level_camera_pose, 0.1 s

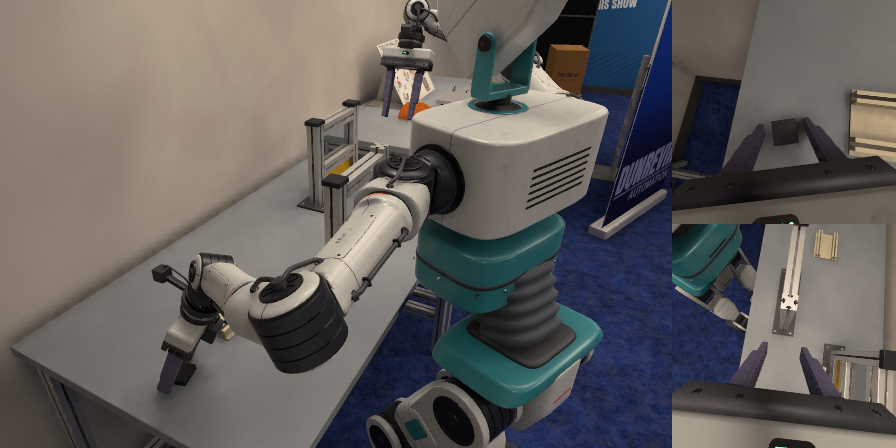R 161 360 1238, -17 93 -32, -88 0 47, 60. L -306 666 635, -41 91 9, 21 0 98, 72. Base. Camera 682, -1 49 87, 100 1 0
R540590560483593468412500547060 L424666409459591509521500598072 B500500500

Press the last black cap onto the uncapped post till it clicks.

L424666409459591509521500598032
